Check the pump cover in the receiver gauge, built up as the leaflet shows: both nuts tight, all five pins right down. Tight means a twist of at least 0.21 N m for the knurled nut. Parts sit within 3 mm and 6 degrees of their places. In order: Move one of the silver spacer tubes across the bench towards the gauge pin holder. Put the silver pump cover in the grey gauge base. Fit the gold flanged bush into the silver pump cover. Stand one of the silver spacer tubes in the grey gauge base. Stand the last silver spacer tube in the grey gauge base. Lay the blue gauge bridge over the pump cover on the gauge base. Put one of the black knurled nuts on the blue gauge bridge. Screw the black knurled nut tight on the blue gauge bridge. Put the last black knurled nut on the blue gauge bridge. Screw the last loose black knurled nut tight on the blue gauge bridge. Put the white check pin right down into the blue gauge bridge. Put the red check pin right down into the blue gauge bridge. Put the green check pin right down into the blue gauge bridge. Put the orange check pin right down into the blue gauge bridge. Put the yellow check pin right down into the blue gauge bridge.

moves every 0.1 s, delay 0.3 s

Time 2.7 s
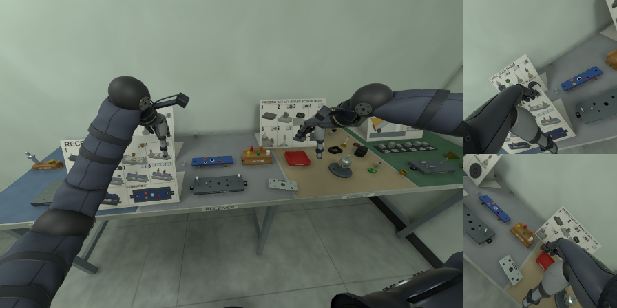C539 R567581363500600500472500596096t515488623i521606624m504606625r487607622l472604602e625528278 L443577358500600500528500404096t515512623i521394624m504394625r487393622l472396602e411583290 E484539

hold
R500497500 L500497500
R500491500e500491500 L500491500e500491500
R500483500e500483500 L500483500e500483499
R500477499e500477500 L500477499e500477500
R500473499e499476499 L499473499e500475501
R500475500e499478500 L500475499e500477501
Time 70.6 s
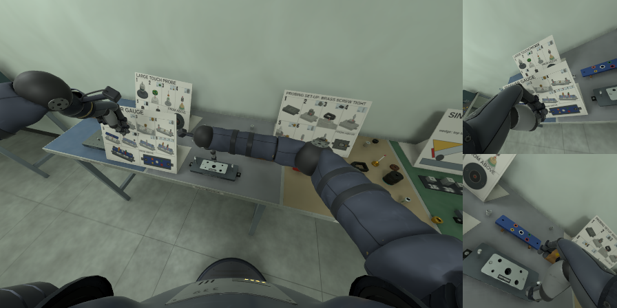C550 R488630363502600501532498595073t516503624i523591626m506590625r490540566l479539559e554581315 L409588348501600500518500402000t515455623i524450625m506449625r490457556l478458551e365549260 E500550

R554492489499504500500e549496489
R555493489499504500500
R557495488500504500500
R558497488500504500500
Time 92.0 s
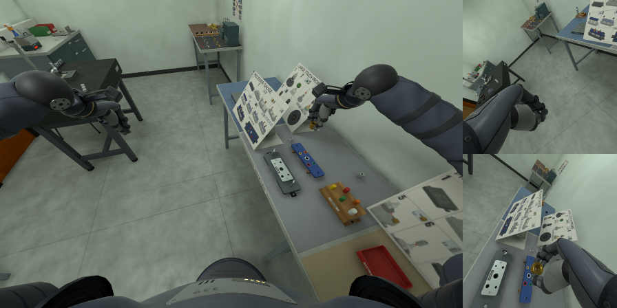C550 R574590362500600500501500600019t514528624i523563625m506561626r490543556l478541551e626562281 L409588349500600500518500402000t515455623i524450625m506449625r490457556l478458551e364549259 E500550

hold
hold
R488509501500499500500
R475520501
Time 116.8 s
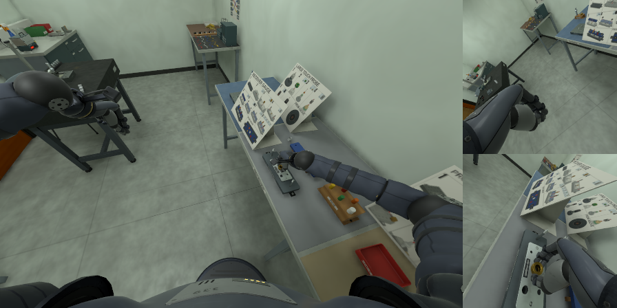C550 R561659363502600502496498600019t515528624i523563625m506561625r490543556l478541551e616590281 L409588348500600500518500402000t515455623i524450625m506449625r490457556l478458551e365549260 E500550

R500495500
hold
R500499499
R500500499
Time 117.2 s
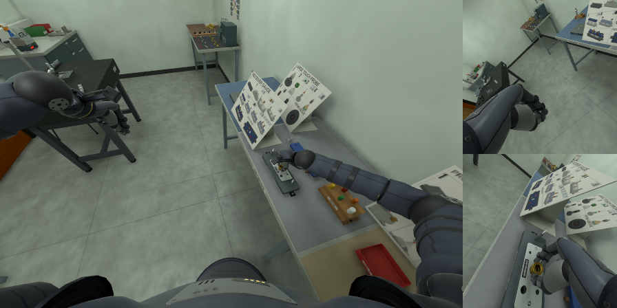C550 R561657363502600503496497600019t515528624i523563625m506561625r490543556l478541551e616589281 L409588348500600500518500402000t515455623i524450625m506449625r490457556l478458551e364549260 E500550

hold
R500501500
R500501500
R500502500
hold
R500501500
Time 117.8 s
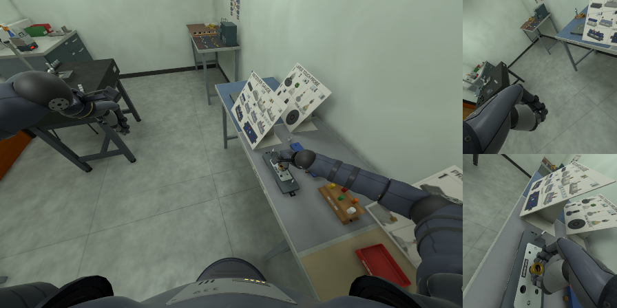C550 R562657363502600503496497600019t515528624i523563625m506561625r490543556l478541551e617589281 L409588348500600500518500402000t515455623i524450625m506449625r490457556l478458551e364549260 E500550

R500501500
R500502500
R500503499
R500504499
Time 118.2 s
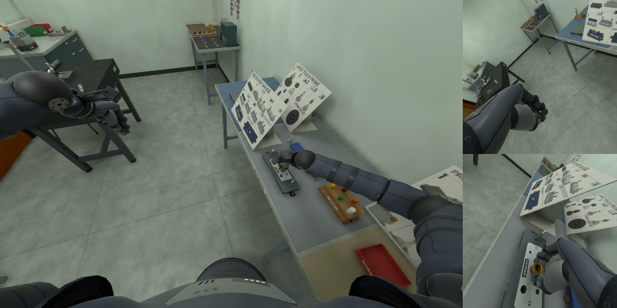C550 R562658363502600503496497600019t515528624i523563625m506561625r490543556l478541551e616590281 L409588348500600500518500402000t515455623i524450625m506449625r490457556l478458551e364549260 E500550

R500500500
R501499500
hold
hold
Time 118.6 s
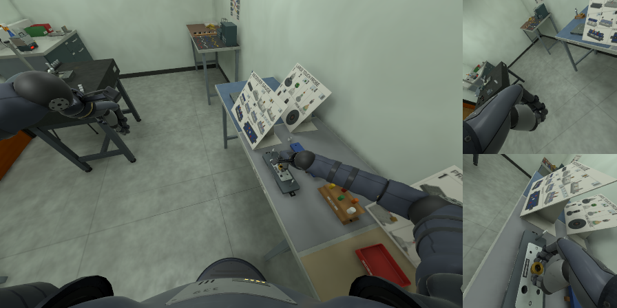C550 R561658363502600503496497600019t515528624i523563625m506561624r490543556l478541551e616590281 L409588349501600500518500402000t515455623i524450625m506449625r490457556l478458551e365549260 E500550

hold
hold
hold
R500500500
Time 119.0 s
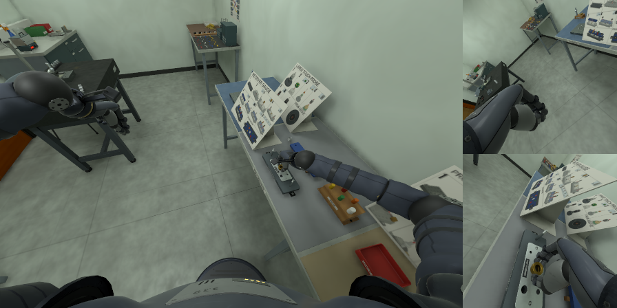C550 R561658363502600503496498600019t515528624i523563625m506561625r490543556l478541551e616590281 L409588348500600500518500402000t515455623i524450625m506449625r490457556l478458551e364549260 E500550

hold
R500500499
hold
R500500499
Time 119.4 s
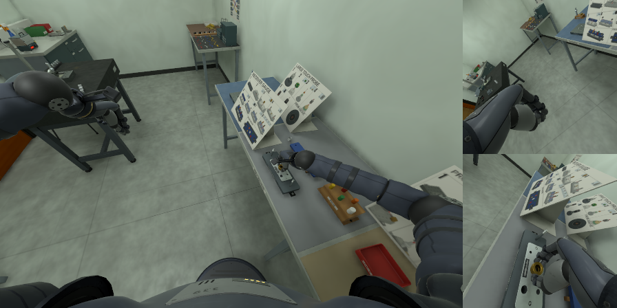C550 R561658363502600503496497600019t515528624i523563625m506561625r490543556l478541551e616590281 L409588348500600500518500402000t515455623i524450625m506449625r490457556l478458551e364549260 E500550

R501500499
R501501499
hold
R501500500
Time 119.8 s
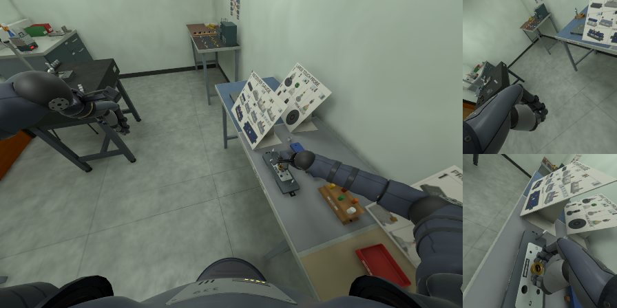C550 R562658363502600503496497600019t515528624i523563625m506561625r490543556l478541551e616590280 L409588348500600500518500402000t515455623i524450625m506449625r490457556l478458551e365549260 E500550

R500500500
Rt502517495m500492497
hold
hold
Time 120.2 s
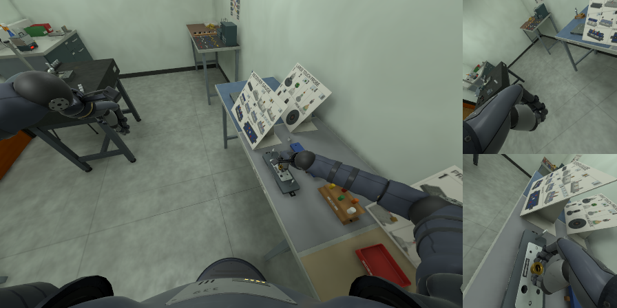C550 R562658363502600503496497600019t515528624i523563625m506561625r490543556l478541551e616590281 L409588348500600500518500402000t515455623i524450625m506449625r490457556l478458551e365549260 E500550

hold
R500501499
R500502499
R500503499
R500503499
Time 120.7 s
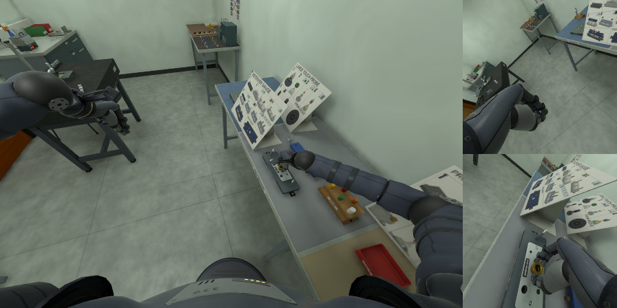C550 R562658363502600503496497600019t515528624i523563625m507561625r490543556l478541551e616590281 L409588348500600500518500402000t515455623i524450625m506449625r490457556l478458551e365549260 E500550

R500504499
R500500500
hold
hold
